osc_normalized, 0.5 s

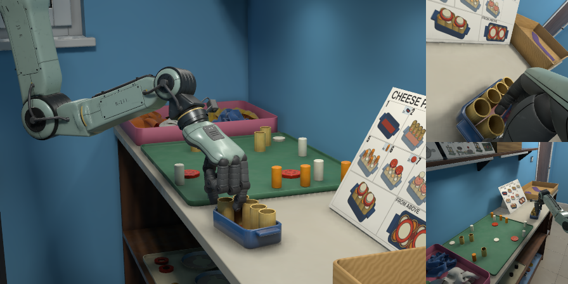R 251 -482 63, 0 0 -100, 2 -100 0, 27, tips 19 24 149, 19 88 150, 8 52 90, -13 48 79. Base. Camera -686 -1455 501, 66 71 -23, 73 -68 -2

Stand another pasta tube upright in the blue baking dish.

[0.069, 0.080, 0.239, 0.005, -0.012, 0.048, 0.52, 0.000, 0.000, 0.000, 0.000, 0.000, 0.000, 0.000, 0.000, 0.000, 0.000, 0.000, 0.000, 0.000, 0.000, 0.000]
